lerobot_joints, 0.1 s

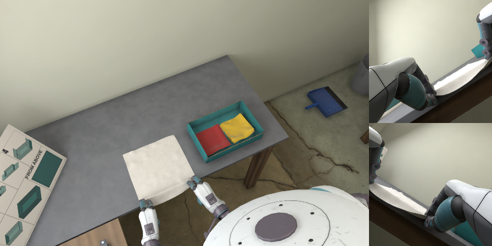R joints 21 40 -61 119 -74 -62 98, 503 -76 755, 77 4 -64, 64 2 77, 0, tips 21 47 154, 30 65 156, 5 61 154. L joints 39 55 -78 119 -71 -59 112, 523 130 754, 74 -17 -65, -64 15 -76, 0, tips 21 -45 155, 29 -62 155, 5 -64 155. Torso joints 482. Base. Camera 112 144 2007, 46 -24 -85, -51 -86 -4
{"right_j1.pos": 21.4, "right_j2.pos": 40.2, "right_j3.pos": -61.2, "right_j4.pos": 118.9, "right_j5.pos": -73.7, "right_j6.pos": -62.2, "right_j7.pos": 97.7, "right_grip.pos": 0, "right_thumb_x.pos": 21.3, "right_thumb_y.pos": 46.5, "right_thumb_z.pos": 154.4, "right_index_x.pos": 30.4, "right_index_y.pos": 65.1, "right_index_z.pos": 155.7, "right_middle_x.pos": 5.4, "right_middle_y.pos": 60.6, "right_middle_z.pos": 154.3, "left_j1.pos": 38.7, "left_j2.pos": 54.9, "left_j3.pos": -77.9, "left_j4.pos": 119.0, "left_j5.pos": -70.6, "left_j6.pos": -59.4, "left_j7.pos": 112.0, "left_grip.pos": 0, "left_thumb_x.pos": 21.5, "left_thumb_y.pos": -44.8, "left_thumb_z.pos": 154.6, "left_index_x.pos": 29.5, "left_index_y.pos": -62.3, "left_index_z.pos": 154.8, "left_middle_x.pos": 5.4, "left_middle_y.pos": -63.9, "left_middle_z.pos": 155.3, "t1.pos": 482.1, "forward.pos": 0.0, "left.pos": 0.0, "turn_left.pos": 0.0}

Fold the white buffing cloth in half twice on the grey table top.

{"right_j1.pos": 21.6, "right_j2.pos": 40.3, "right_j3.pos": -61.1, "right_j4.pos": 119.2, "right_j5.pos": -72.6, "right_j6.pos": -62.1, "right_j7.pos": 96.8, "right_grip.pos": 0, "right_thumb_x.pos": 22.6, "right_thumb_y.pos": 61.0, "right_thumb_z.pos": 149.6, "right_index_x.pos": 29.4, "right_index_y.pos": 53.9, "right_index_z.pos": 151.9, "right_middle_x.pos": 5.7, "right_middle_y.pos": 58.3, "right_middle_z.pos": 153.3, "left_j1.pos": 38.8, "left_j2.pos": 55.1, "left_j3.pos": -77.8, "left_j4.pos": 119.4, "left_j5.pos": -70.0, "left_j6.pos": -59.2, "left_j7.pos": 111.6, "left_grip.pos": 0, "left_thumb_x.pos": 22.5, "left_thumb_y.pos": -59.8, "left_thumb_z.pos": 150.4, "left_index_x.pos": 29.0, "left_index_y.pos": -53.6, "left_index_z.pos": 152.2, "left_middle_x.pos": 6.3, "left_middle_y.pos": -59.1, "left_middle_z.pos": 153.1, "t1.pos": 482.0, "forward.pos": 0.0, "left.pos": 0.0, "turn_left.pos": 0.0}
